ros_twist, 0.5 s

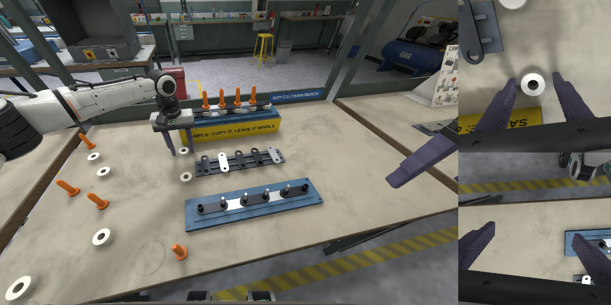R 315 -389 198, 0 0 -100, 0 100 0, 128. L 570 182 18, -1 0 -100, -21 98 0, 59. Base. Camera 150 0 447, 69 0 -72, 0 -100 0

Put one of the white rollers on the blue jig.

right_twist: {linear: {x: 0.000, y: 0.000, z: 0.000}, angular: {x: 0.00, y: 0.00, z: 0.00}}
right_gripper: {position: 0.128}
left_twist: {linear: {x: -0.001, y: 0.001, z: -0.001}, angular: {x: 0.00, y: 0.00, z: 0.00}}
left_gripper: {position: 0.028}
cmd_vel: {linear: {x: 0.000, y: 0.000}, angular: {z: 0.000}}
